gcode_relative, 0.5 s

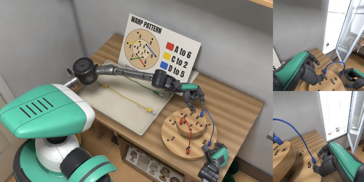R 587 -371 64, 35 67 -65, 89 -45 1, 19, tips 15 23 124, 15 71 125, 6 43 74, -10 40 66, -21 39 60. L 631 -234 203, -5 -63 -78, -99 14 -4, 19, tips 15 -23 125, 15 -71 125, 6 -43 74, -10 -40 66, -22 -39 59. Base. Camera -52 -639 1356, 38 45 -80, 72 -69 -5

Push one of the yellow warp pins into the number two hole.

T1 G91 G1 X-8.0 Y-14.2 Z17.0 A0.0 B0.0 C0.0 S18.7
